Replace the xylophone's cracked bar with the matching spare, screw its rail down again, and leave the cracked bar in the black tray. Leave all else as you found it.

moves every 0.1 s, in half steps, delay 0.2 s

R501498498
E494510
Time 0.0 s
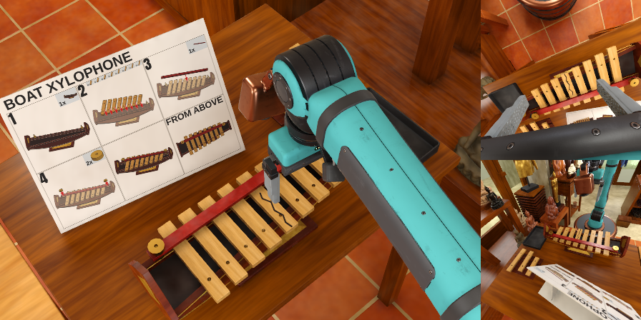C556 R518706384500600500413500450110

E480535
E462565
E449587
E448589
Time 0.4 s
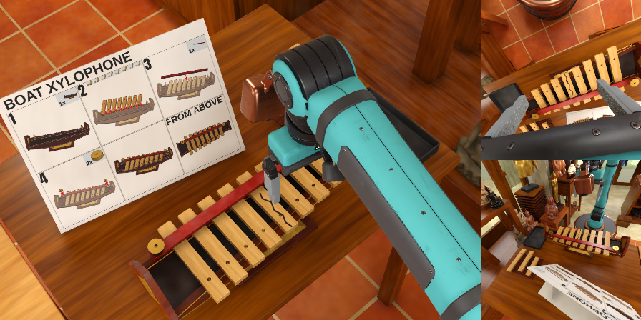C556 R518706384500600500413500450110

E461568
hold
hold
hold
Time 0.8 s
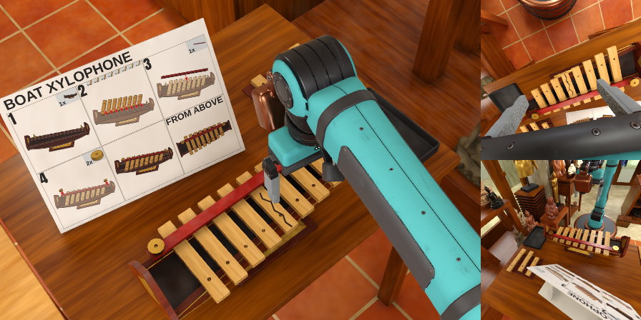C556 R518706384500600500413500450110

hold
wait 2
R501498498500502500460
R503502506500514500460
R504508518500528500460
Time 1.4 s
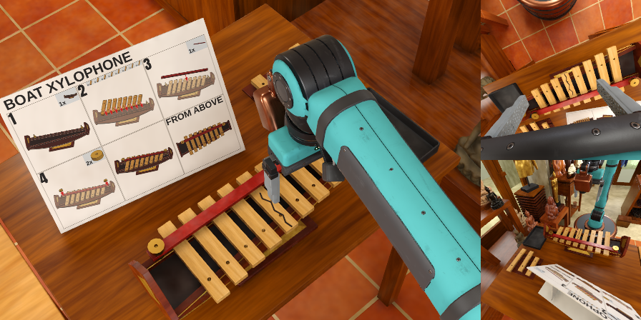C556 R518706384500600500413500450110

R509516534500548500462
R511522547500564500500
R514528565500586500500
R513534578502602500500
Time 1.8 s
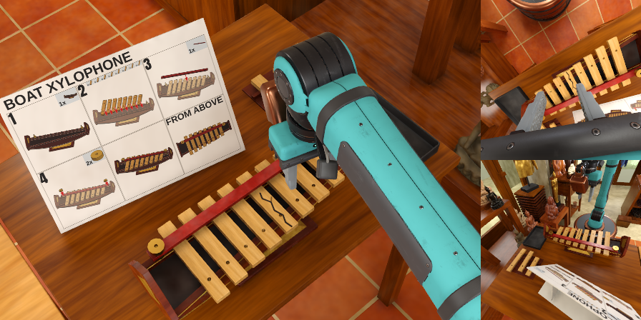C556 R518707387500600500407500464040

R514538588502614498500
R516540593502620498500
R517542593500624500500
R518544591500624500500
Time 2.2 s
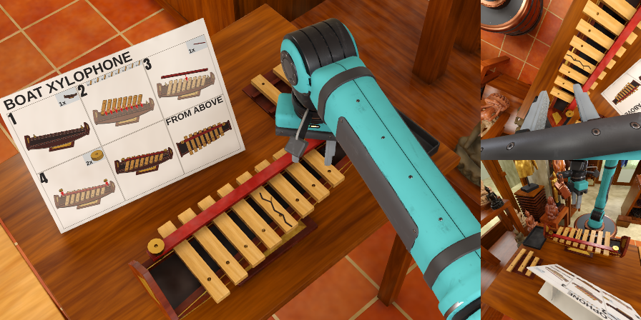C556 R521713400500600500403500524040

R519542590502624499500
R521542590501624499500
R519540589501622498500
R518538585502616501500
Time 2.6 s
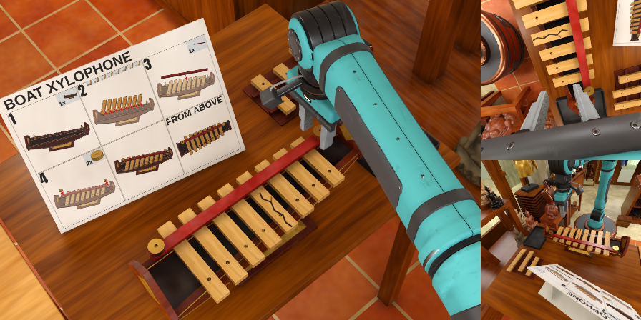C556 R524721418500600499448501586040

R515540575502600500500
R512542560502584500500
R508550539500558500500
R504556524500538500500
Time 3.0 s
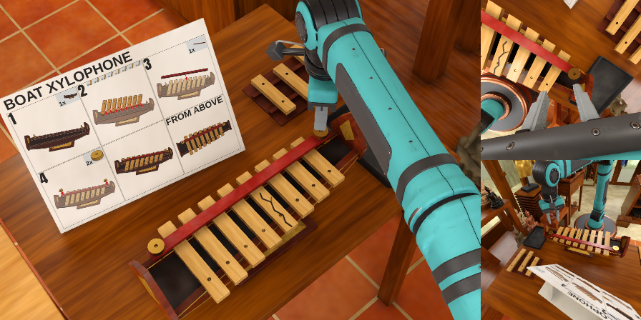C556 R527729434500600500519500598040

R500556511500518500500
R499548503
R499526498502502499500
hold
